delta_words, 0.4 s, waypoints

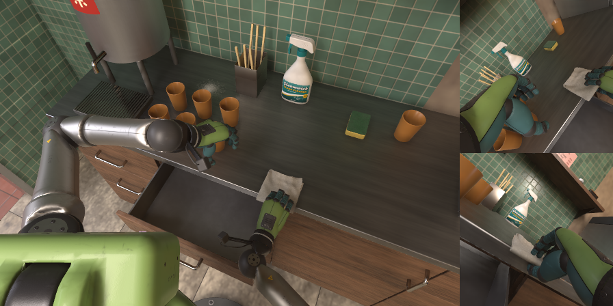R 85 866 406, 33 66 68, 28 -75 60, 19, tips 15 29 125, 21 62 126, 4 64 126, -13 63 122, -28 65 109. L -64 680 465, 10 99 8, -75 13 -65, 60, tips 15 -9 124, 21 -84 125, 4 -84 125, -13 -84 121, -27 -87 109. Camera 1771, -5 82 56, 100 7 0

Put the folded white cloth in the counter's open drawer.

R left 2 up 6 near 4 close 17t500509500i500489500m500490500r500492500l500492500 L right 0 open 1t500500500i500500500r500500500l500500500
